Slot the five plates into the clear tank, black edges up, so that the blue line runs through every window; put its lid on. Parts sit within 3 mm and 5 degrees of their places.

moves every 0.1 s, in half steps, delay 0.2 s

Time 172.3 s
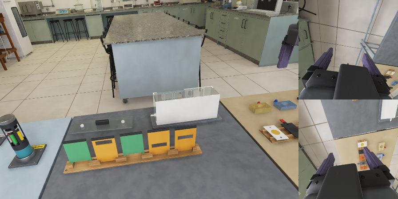C530 R604564377503600505489496599094e669479407 L562579249500600498488502599094e647539219

hold
B500497503
B501490510
B502480520
B503470529
B504461538
B505453546
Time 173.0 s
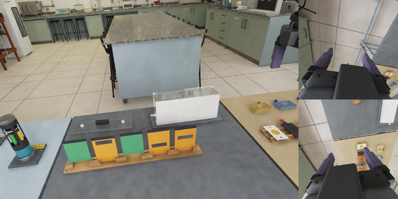C530 R596564379503600505484496599094e659479413 L561579248500600498482502598094e648539224

B506447553
B507442558
B508438561
B509436563
B509435565
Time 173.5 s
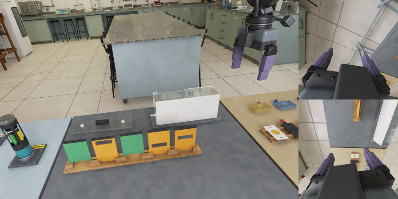C530 R565564383502600506463496593094e620479430 L559579248501600498462502593094e649539243

B509435564
B508437562
B507442558
B507447553
B506453547
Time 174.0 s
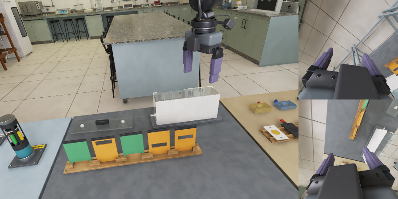C530 R529564380501600506442495581094e572479438 L555579247501600499441502581094e644539263

B504461539
B503470531
B505482522
B505493512
hold
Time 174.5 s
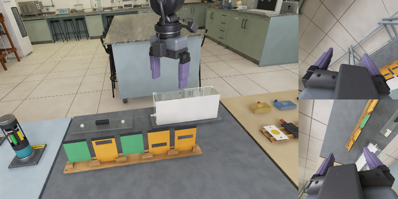C530 R509564373500600506431495572094e543479437 L554579246501600499430502572094e640539274

hold
hold
hold
hold
hold
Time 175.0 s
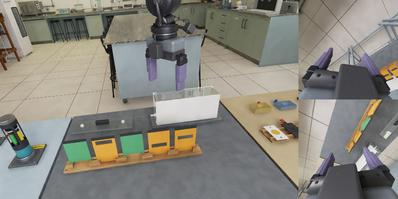C530 R509564372500600506431496572094e542479436 L554579244501600499430502571094e640539273

R500502500
R502518502500504500500
R509546502498514498500
R518576509497524496500
R526602518497530496500e505514505
R534620530498538498500e505516507
R543626543500544500500e512518510
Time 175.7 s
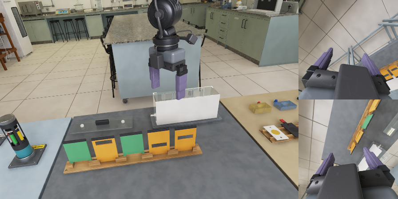C530 R511577373502600504441498581094e543481436 L554579244502600499430502571094e640539273

R551620556500544500500e510520512
R552608561500544502500e515518514
R549588566502538502500e510512510
R539564556503530504500e507506507
R525538538503520504500e505504505
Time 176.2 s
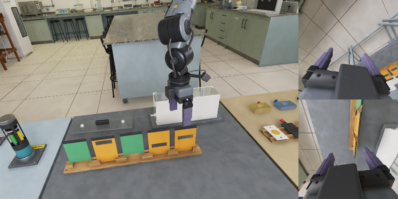C530 R524608388504600504477497597094e545485439 L554579244501600499430502571094e640539273

R511516516e502502502
R503504504500502500500
R498500500
hold
R502500500500500500460
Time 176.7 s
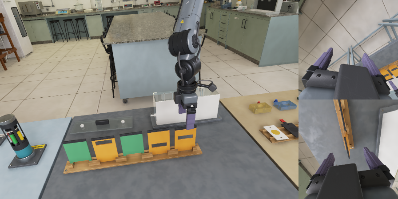C530 R528616395503600505490496599094e546486440 L554579244501600499430502571094e640539273

R500506500500500500460
R500520500500500500460
R502536498
R501548494500498500460
R501548494500498500460
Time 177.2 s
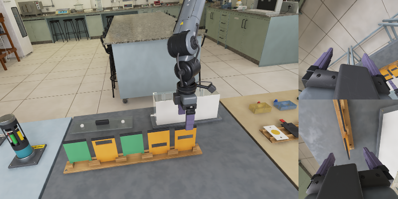C530 R528619395503600505490496599077e552495443 L554579244501600499430502571094e640539273

R502536498500500500460
R500520500500500500473
R500508500
R500502500
R500500500500500500486
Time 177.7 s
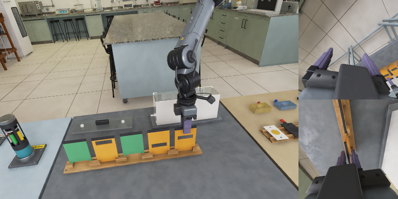C530 R528628394504600504489496599014e557506443 L554579244501600499430502571094e640539273

hold
hold
hold
hold
hold
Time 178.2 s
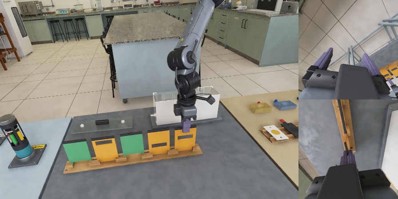C530 R528628394503600505489495599004e557507443 L554579244501600499430502571094e640539273

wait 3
Re487488494
Re480480493
R500496498e482482493
R502484498e483472497
R500468500
R498448500
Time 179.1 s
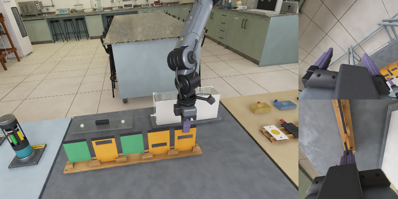C530 R528628394503600505489495599004e553502442 L554579244502600499430502571094e640539273

R496432503500496500500
R501428508500484502500e430368450
R506428511498472502500e439362434
R506434519500468500500e457380433
R505442528500466500500e478402447
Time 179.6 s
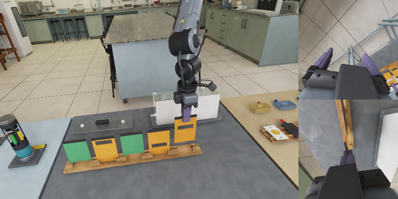C530 R529611395502600505480496598004e539472432 L554579244501600499430502571094e640539273

R507450537500464500500e490418457
R506454544498464502500e497430462
R507458548498464502500
R507462550498464502500
R508470553498464502500
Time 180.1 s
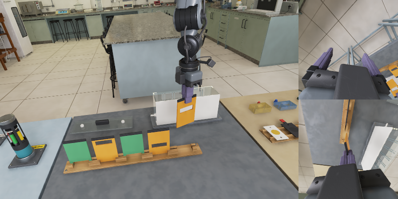C530 R531596404499600504449496586004e536450420 L554579244501600499430502571094e640539273

R511474557500464500500
R509478557500464500500
R507482558498464502500
R507486562498464502500
R510488565498464502500e498502498
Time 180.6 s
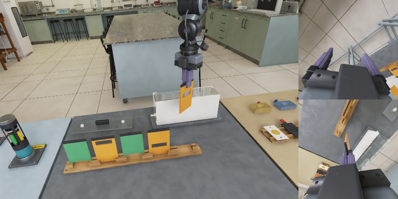C530 R534588421496600502420496560004e538442417 L554579244501600499430502571094e640539273

R512490563498466500500
R509494561498466500500
R509498561498464500500
R509498561498464500500
R509496561500464500500
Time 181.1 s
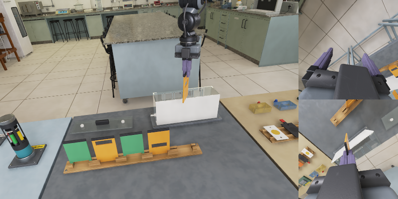C530 R537586437495600498406496533004e538444419 L554579244501600499430502571094e640539273

R511496561500466502500
R511502559498468500500
R510508553498470500500
R507510535498476500500
R503512518500484500500
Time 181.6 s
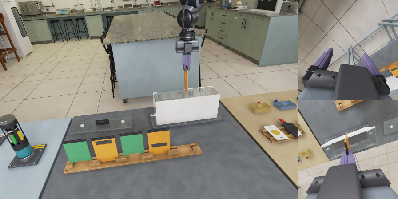C530 R540586455496600495400496500004e538451424 L554579244501600499430502571094e640539273

R501510508
R498504502500498500500
R498502500
hold
R500500500
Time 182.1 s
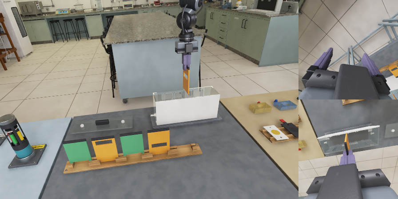C530 R541588459497600495401496489004e538454425 L554579244501600499430502571094e640539273

hold
hold
R500510500
R500520498
R500518500
R499510504
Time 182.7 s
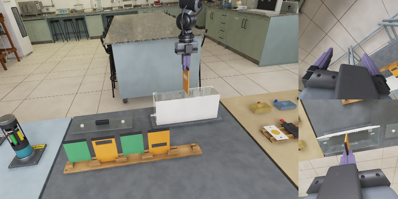C530 R541590459497600494401496490004e539455426 L554579244501600499430502571094e640539273

R497508507
R500510508
R500512502504498501500
R499514496506498501500
R499520492510500500500e492508491
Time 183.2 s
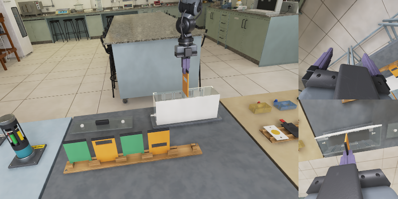C530 R541594459496600496401496489004e539458428 L554579244502600499430502571094e640539273

R502528489513500502500
R502540491511500502500
R503552495
R502568500
R500580500
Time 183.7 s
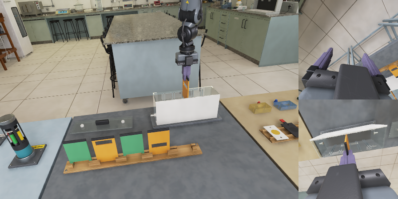C530 R541606457495600503401496489004e539463430 L554579244501600499430502571094e640539273

R502582500
R502576500
R500558500
R500538500
R500522500
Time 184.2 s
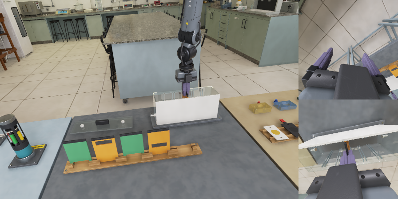C530 R541624457495600503401496489004e546480440 L554579244501600499430502571094e640539273

R500514500500500500520
hold
hold
hold
hold
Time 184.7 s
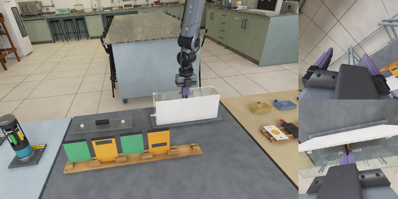C530 R541628457496600503401496489014e547483441 L554579244501600499430502571094e640539273

hold
hold
hold
R500482500
R500462500
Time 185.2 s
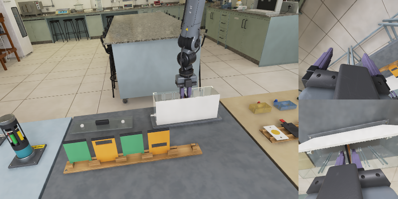C530 R541628457495600503401496489024e547484441 L554579244501600499430502571094e640539273

R497446496
R493440487500504500506
R482450469500514500500
R472466450500524500500
R469484443500532500500
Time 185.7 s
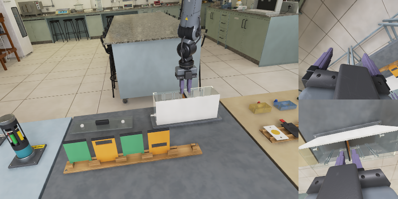C530 R539615454495600504400495494024e541471435 L554579244501600499430502571094e640539273

R467494445500536500500
R470498449500536498500
R470500449500536498500
R470500447500536500500
R470498447500536500500
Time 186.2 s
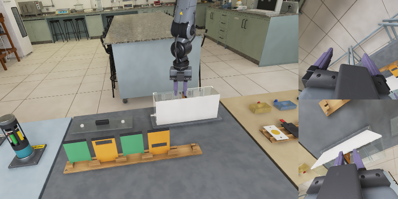C530 R530612438497600505404496527030e540467433 L554579244501600499430502571094e640539273

R470498449500536500500
R470500449500536500500
R470500447500536500500
R470500447500536500500
R468500447500536500500
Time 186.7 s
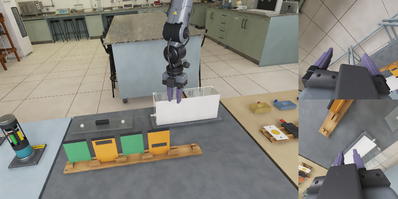C530 R521612423499600506419496559030e541469434 L554579244502600499430502571094e640539273

R469500445500536500500
R470500447500536500500
R470500449500536500500
R470500449500536500500
R470502449500536500500
